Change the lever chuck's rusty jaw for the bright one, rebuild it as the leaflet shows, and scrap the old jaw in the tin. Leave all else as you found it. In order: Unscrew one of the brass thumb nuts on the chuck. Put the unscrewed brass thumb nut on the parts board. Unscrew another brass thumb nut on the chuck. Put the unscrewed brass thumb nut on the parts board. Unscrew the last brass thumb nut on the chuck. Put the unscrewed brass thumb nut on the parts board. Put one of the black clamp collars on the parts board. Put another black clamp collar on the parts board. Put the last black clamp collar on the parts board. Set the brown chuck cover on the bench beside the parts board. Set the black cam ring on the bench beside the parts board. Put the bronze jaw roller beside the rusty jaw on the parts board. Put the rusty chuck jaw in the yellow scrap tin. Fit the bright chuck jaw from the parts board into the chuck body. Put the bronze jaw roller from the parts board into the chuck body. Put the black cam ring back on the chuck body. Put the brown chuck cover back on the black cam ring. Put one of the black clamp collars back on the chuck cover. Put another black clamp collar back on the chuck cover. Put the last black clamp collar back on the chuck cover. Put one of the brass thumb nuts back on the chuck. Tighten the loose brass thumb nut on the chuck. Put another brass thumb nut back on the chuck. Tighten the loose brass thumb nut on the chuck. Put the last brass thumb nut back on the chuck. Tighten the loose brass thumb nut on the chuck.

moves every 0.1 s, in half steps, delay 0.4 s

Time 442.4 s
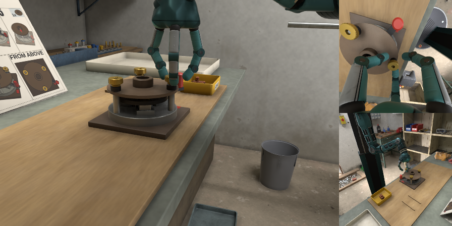C520 R504530394500600499571499430040t500474652i523513653m472516654e579490390

R496498492501558498500m512493496
R483498480501510498500m513493496
R486498482501450498500m511494496
R499500492501402498500
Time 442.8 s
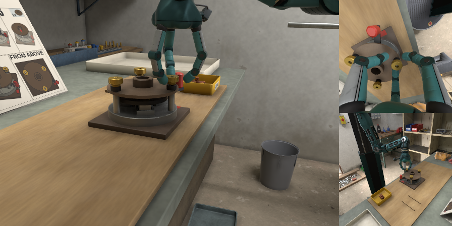C520 R504530393499600499505499400038t500474652i523513653m474515653e570487387

R506500499500378500500m502499499
R506500502499374502500m501500500
R505500504499374502500m499501501
R502500507500382503500m498501501
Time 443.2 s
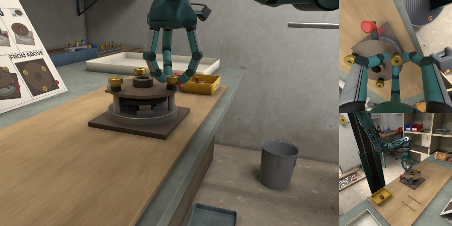C520 R501530390501600500536500407031t500474652i523513653m484509650e570487387

R500498520500422503500m498501501
R500498533500474503500m498501500
R505500526499532502500m500500499
R507502510500574500500
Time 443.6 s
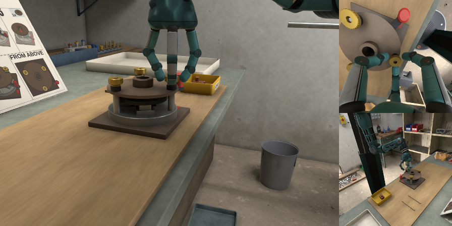C520 R502530391501600500594499467033t500474652i523513653m482511651e581490390

R506502502500594500500m508496498
R502500501502600501500m509495498
R499502504502600501500
R501502506501600498500m511494497
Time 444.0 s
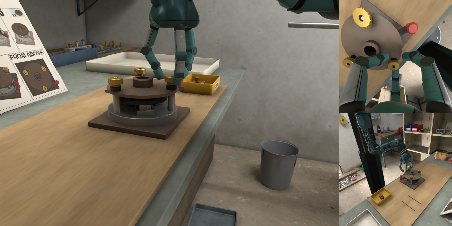C520 R503530394500600500587500450040t500474652i523513653m472516653e582490391

R505502506501600498500m512493496
R508500506501594498500m512493496
R498500493501558498500m513493496
R486500479501510498500m513492496
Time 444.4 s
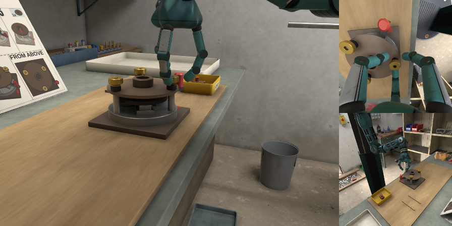C520 R504530393499600499543500410040t500474652i523513653m472516654e575489388

R489500482501450498500
R500500493501404498500m507496497
R506500499500378500500m503498499
R506500502500372500500m501499499
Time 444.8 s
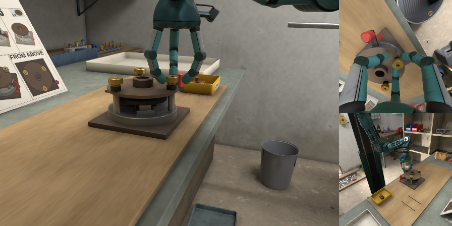C520 R502530392499600500505500400034t500474652i523513653m480512652e567486386

R505500504499374502500m500500499
R501500508499382502500m499500500
R499498522500422503500m498501500
R499498532500474503500m499501501
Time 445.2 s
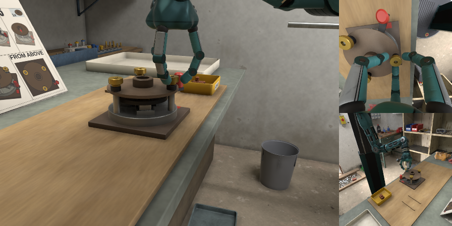C520 R502530390501600500572499431031t500474652i523513653m483510651e577489389

R505500524499532502500m501499500
R506502509500574500500
R506502502500594500500m508496498
R502500501502600501500m509495498
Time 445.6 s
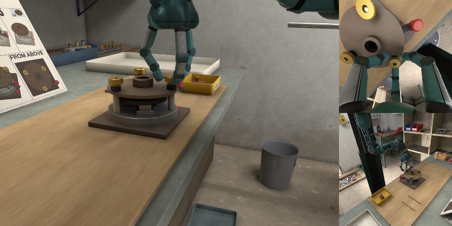C520 R502530393500600500598500479038t500474652i523513653m475515653e583490391

R499500504502600501500m509495497
R499500504503602500500m511494497
R504502508501602498500m512493496
R507500508501588498500m512493496
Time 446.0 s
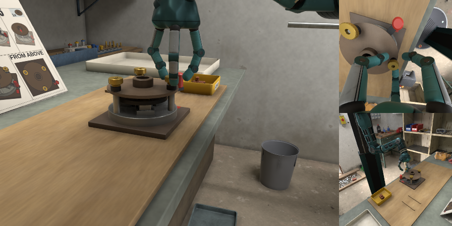C520 R504530393500600499571499430040t500474652i523513653m472516654e579490390

R496500495501524498500m512493496
R486500479501456498500m512493495
R490500480501416498500m511494496
R502498491500406500500m506496497
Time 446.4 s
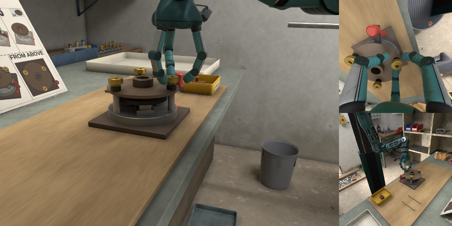C520 R504530394499600500513500401039t500474652i523513653m474515653e570487387

R506500499500404500500m503499499
R503502502500404500500m501500500
R503502502500404500500m499500500
R502500504499408502500m499501501
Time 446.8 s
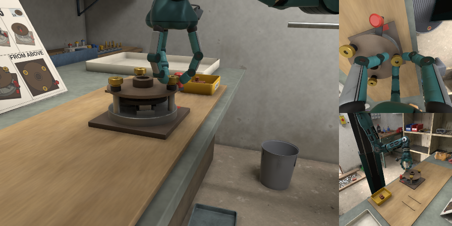C520 R501530390500600500554500416031t500474652i523513653m484509650e574488388

R500498503499432502500m498501501
R502498501499460502500m498501501
R503500500499482502500m498501501
R500500500m497502501
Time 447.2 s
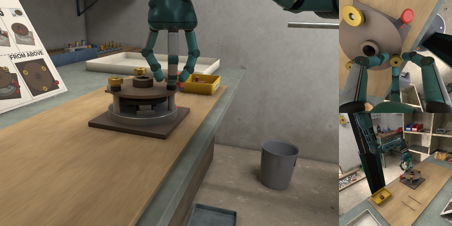C520 R502531391501600501595499468032t500474652i523513653m482510651e582490390

hold
hold
R502500517500506500500
R503500532500518500500
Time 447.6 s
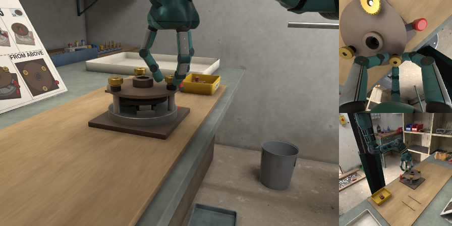C520 R502530391500600500599500486034t500474652i523513653m479512652e583490391

R503500525500548500500
R506500509501578498500
R503500500501594498500m507496498
R498502499502598501500m508495498
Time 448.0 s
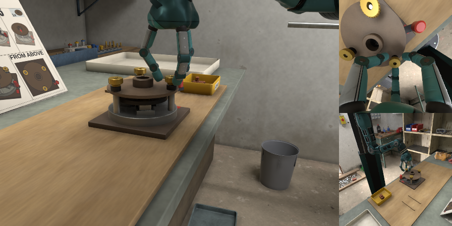C520 R502530393500600500598500481038t500474652i523513653m474515653e583490391

R497502500502600501500m509495497
R499500504503600500500m510494497
R505500506501600498500m511494497
R506498505501588498500m512493496
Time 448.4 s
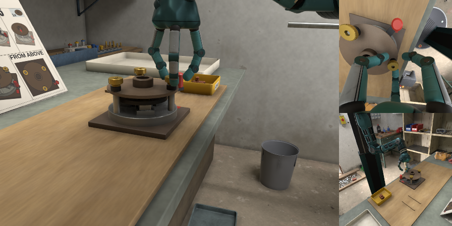C520 R504531394500600499565500424040t500474652i523513653m472516654e579490390

R494498491501524498500m512493496
R484498478501454498500m513493495
R489500482501414498500m511494496
R499500492500404500500
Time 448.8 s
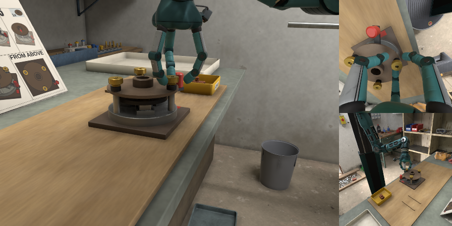C520 R504530393499600499508499400039t500474652i523513653m474515654e570487387

R503500500500402500500m502499499
R503500502502404501500m501500500
R503500502500404503500m499500500
R503500502499408502500m499501501
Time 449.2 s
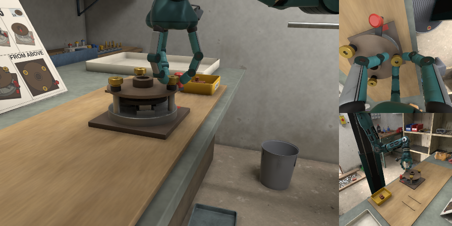C520 R501531391501600500554499416031t500474652i523513653m484510650e574488388

R502498501499432502500m498501501
R500498500499458502500m498501501
Rm498501501
R498502499500494500500m497502501
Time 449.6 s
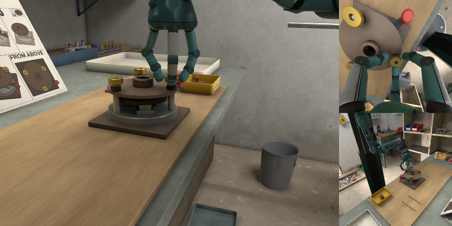C520 R502531391501600500594499467032t500474652i523513653m482510651e582490390

hold
R500500500
R502500504
R503500520500506500500
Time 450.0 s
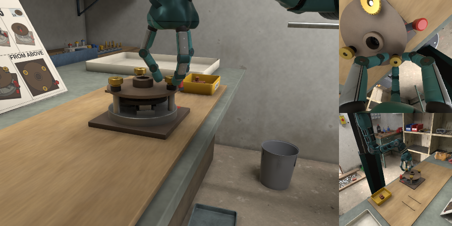C520 R502531390500600500599500485035t500474652i523513653m479512652e583490391

R504500531500516500500
R505498524500548500500
R504500508500578500500
R503500500502594501500m506496498
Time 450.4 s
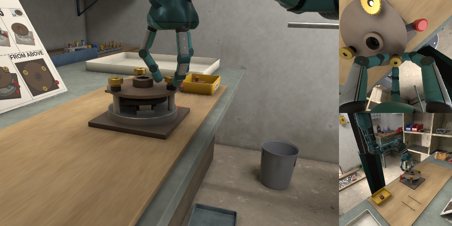C520 R502531392500600500599500484036t500474652i523513653m478513653e583490391

R498500499502598501500m508496498
R497500500503600500500m509495497
R499500504501600498500m510494497
R505500506501600498500m510494496
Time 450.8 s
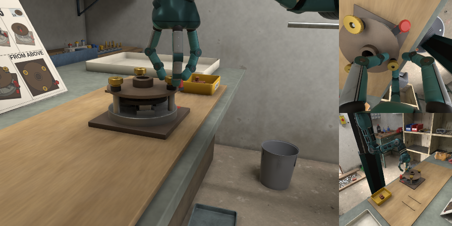C520 R504531394500600499582499442040t500474652i523513653m472516654e581490390

R506500505501588498500m511494496
R494500491503524500500m512493496
R484498478501454498500m512493496
R487498480501414498500m510494496
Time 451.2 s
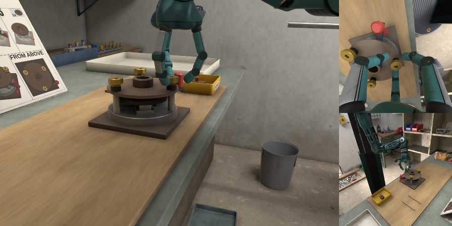C520 R504531393499600499526499404040t500474652i523513653m472516654e572488388

R499498492500404500500
R503500500500402500500m499500500
R503500502500402500500m498501501
R503500502500404500500m497502502
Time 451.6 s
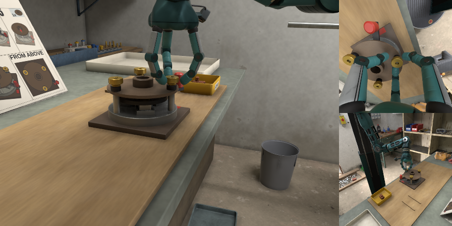C520 R501531391500600500539500408032t500474652i523513653m483510650e571488387

R502500501499408502500m497502502
R499498502499432504500m497502501
R497498500500460503500m497502501
R498500499500484500500
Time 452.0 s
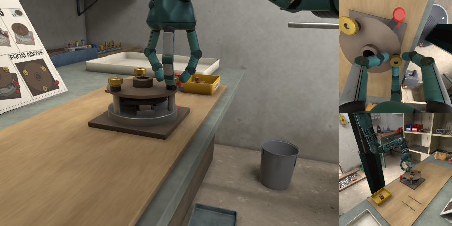C520 R502531391501600500592499460033t500474652i523513653m481511651e580490390

hold
hold
R502500501499500502500
hold
